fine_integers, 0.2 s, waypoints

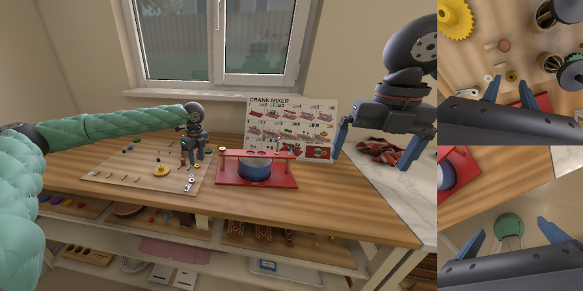R 556 -147 261, 0 0 -100, 0 -100 0, 110. L 694 357 52, 0 0 -100, 93 -36 0, 39. Base. Camera 146 35 463, 82 33 -48, 37 -93 0
55649,-14685,26114,31393,-1,-30,11000,69378,35750,5205,25871,17807,62,3889,0,0,0

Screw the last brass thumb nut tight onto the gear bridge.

55631,-14690,26129,31404,0,-13,11000,69655,35847,3195,25867,17796,65,3889,-50,-28,0
